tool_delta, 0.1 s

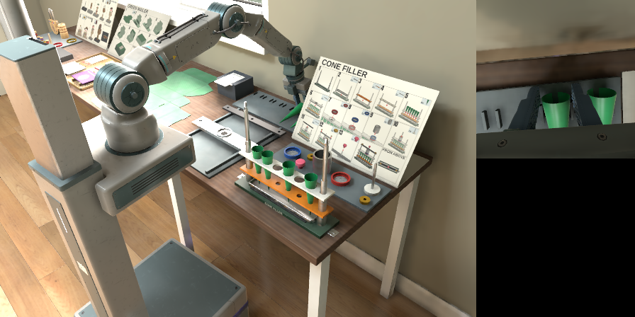R 201 798 1468, 24 97 10, 66 -9 -74, 38. Base. Camera 832, -4 58 81, 100 7 0

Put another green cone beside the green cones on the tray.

R500500500500500500498 B500500500
